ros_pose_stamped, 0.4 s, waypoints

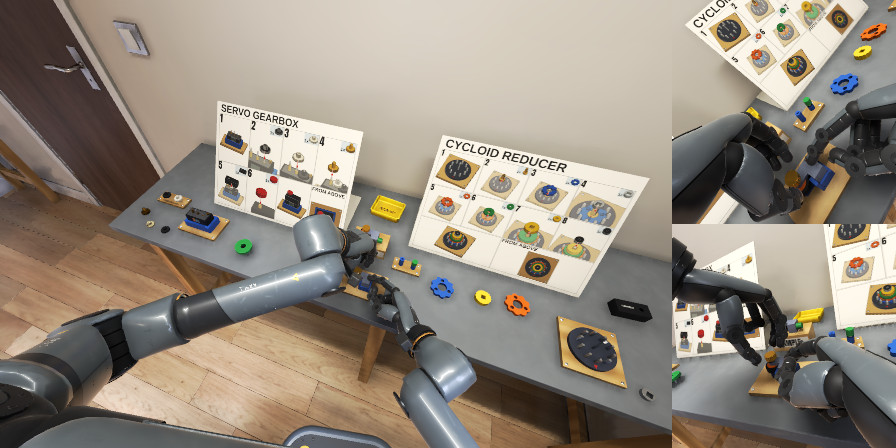R 419 -16 38, 20 80 -57, 98 -22 3, 0, tips 35 77 94, 30 111 120, 6 40 65, -13 38 59. L 495 12 72, -1 0 -100, -81 58 1, 32, tips 17 -22 124, 26 -71 125, 6 -70 124, -13 -40 67. Base. Camera 125 11 671, 63 9 -77, 14 -99 0
right_pose: {position: {x: 0.4187, y: -0.0159, z: 0.0383}, orientation: {x: -0.686, y: -0.559, z: -0.372, w: 0.281}}
right_gripper: {position: 0.0000}
right_thumb: {thumb_x: 0.0351, thumb_y: 0.0769, thumb_z: 0.0940}
right_index: {index_x: 0.0296, index_y: 0.1106, index_z: 0.1201}
right_middle: {middle_x: 0.0056, middle_y: 0.0404, middle_z: 0.0646}
right_ring: {ring_x: -0.0130, ring_y: 0.0376, ring_z: 0.0594}
left_pose: {position: {x: 0.4945, y: 0.0118, z: 0.0718}, orientation: {x: 0.456, y: -0.890, z: -0.001, w: 0.006}}
left_gripper: {position: 0.0316}
left_thumb: {thumb_x: 0.0172, thumb_y: -0.0224, thumb_z: 0.1238}
left_index: {index_x: 0.0257, index_y: -0.0705, index_z: 0.1245}
left_middle: {middle_x: 0.0056, middle_y: -0.0704, middle_z: 0.1243}
left_ring: {ring_x: -0.0131, ring_y: -0.0403, ring_z: 0.0665}
base: {forward: 0.0000, left: 0.0000, turn_left: 0.000}

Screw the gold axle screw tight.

right_pose: {position: {x: 0.4176, y: -0.0170, z: 0.0318}, orientation: {x: -0.693, y: -0.555, z: -0.359, w: 0.288}}
right_thumb: {thumb_x: 0.0351, thumb_y: 0.0768, thumb_z: 0.0940}
right_index: {index_x: 0.0296, index_y: 0.1041, index_z: 0.1226}
right_middle: {middle_x: 0.0056, middle_y: 0.0401, middle_z: 0.0646}
right_ring: {ring_x: -0.0128, ring_y: 0.0379, ring_z: 0.0591}
left_pose: {position: {x: 0.4956, y: 0.0112, z: 0.0682}, orientation: {x: 0.747, y: -0.664, z: 0.000, w: 0.000}}
left_thumb: {thumb_x: 0.0173, thumb_y: -0.0231, thumb_z: 0.1233}
left_index: {index_x: 0.0260, index_y: -0.0701, index_z: 0.1245}
left_middle: {middle_x: 0.0056, middle_y: -0.0698, middle_z: 0.1244}
left_ring: {ring_x: -0.0133, ring_y: -0.0404, ring_z: 0.0660}
